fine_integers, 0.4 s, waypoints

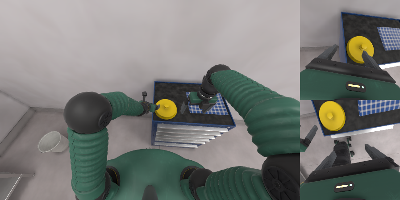R 381 -239 308, 0 0 -100, 0 -100 0, 110. L 523 -17 153, 59 -29 -75, -36 -93 7, 95. Base. Head 0 55. Camera 104 -1 821, 57 0 -82, 0 -100 0
38150,-23933,30823,-31405,4,37,11000,52322,-1681,15315,27265,-4764,10002,9500,0,0,0,8,9681

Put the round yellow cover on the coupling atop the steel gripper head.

38180,-23988,30796,-31408,3,17,11000,48512,-8207,11736,23273,-6887,14748,9100,0,0,0,8,9681
